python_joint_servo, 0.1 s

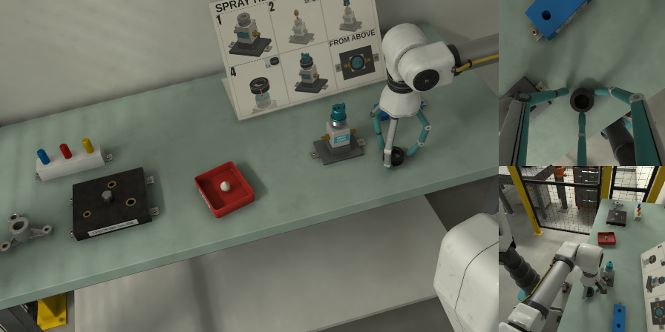R joints 87 54 -96 125 81 -84 -115, 491 -196 866, 0 0 -100, -99 -12 0, 60, tips 0 -37 200, 32 19 200, -31 18 199. Torso joints 342. Base. Camera -157 396 1769, 64 -23 -73, -45 -88 -12
arm.servo_j([1.521, 0.945, -1.671, 2.183, 1.420, -1.462, -2.014])
arm.gripper.move(0.060)
arm.move_thumb(0.000, -0.037, 0.200)
arm.move_index(0.032, 0.019, 0.200)
arm.move_middle(-0.031, 0.018, 0.199)
torso.move(0.342)
base.move(0.000, 0.000, 0.000)

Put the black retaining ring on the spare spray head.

arm.servo_j([1.520, 0.945, -1.672, 2.184, 1.417, -1.461, -2.014])
arm.gripper.move(0.059)
arm.move_thumb(0.000, -0.034, 0.200)
arm.move_index(0.029, 0.017, 0.200)
arm.move_middle(-0.028, 0.017, 0.199)
